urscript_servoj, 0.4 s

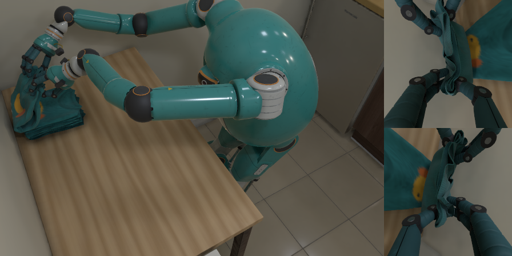R joints 68 45 -10 74 70 -62 -23, 742 -218 989, 67 54 -52, 40 33 86, 4, tips 0 -15 147, 12 5 147, -12 7 147. L joints 113 22 -84 69 38 -60 81, 715 -112 989, 84 -16 -52, -51 10 -85, 0, tips 0 11 146, 12 -6 147, -12 -6 147. Torso joints 427. Base. Camera 426 829 1793, -16 -62 -76, -97 25 0
servoj([1.1951, 0.7790, -0.1796, 1.2952, 1.2178, -1.0749, -0.4001]) # right
rq_move(248) # right
set_thumb([0.000, -0.015, 0.147]) # right
set_index([0.012, 0.005, 0.147]) # right
set_middle([-0.012, 0.007, 0.147]) # right
servoj([1.9785, 0.3850, -1.4682, 1.2056, 0.6657, -1.0431, 1.4055]) # left
rq_move(255) # left
set_thumb([0.000, 0.011, 0.146]) # left
set_index([0.012, -0.006, 0.147]) # left
set_middle([-0.012, -0.006, 0.147]) # left
set_torso([0.427])
set_base([0.000, 0.000, 0.0000])

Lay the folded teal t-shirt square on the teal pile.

servoj([1.1334, 0.8110, -0.1856, 1.3815, 1.2085, -1.1167, -0.3505]) # right
rq_move(255) # right
set_thumb([0.000, 0.007, 0.137]) # right
set_index([0.012, -0.010, 0.140]) # right
set_middle([-0.012, -0.008, 0.140]) # right
servoj([1.9613, 0.3758, -1.4593, 1.2550, 0.6992, -1.0971, 1.4122]) # left
set_thumb([0.000, -0.010, 0.136]) # left
set_index([0.012, 0.010, 0.140]) # left
set_middle([-0.012, 0.009, 0.140]) # left
set_base([0.000, 0.000, 0.0001])
